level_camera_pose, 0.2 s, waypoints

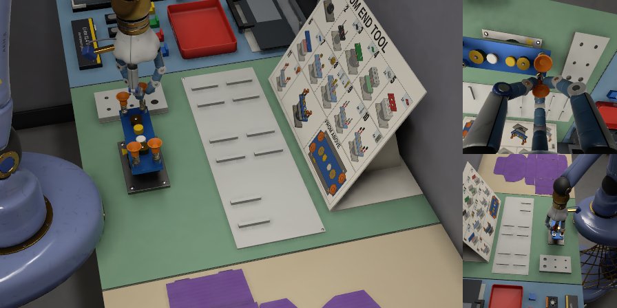R -182 957 1197, 0 100 1, 12 -1 99, 10, tips 0 -12 146, 12 7 146, -12 7 146. Base. Camera 1092, 0 69 73, 100 0 0
R454739549500600501512499599010t500500500i500500500m500500500 B500500500

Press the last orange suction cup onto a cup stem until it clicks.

R454740549501600510512490599000t500508496i490494494m512493494
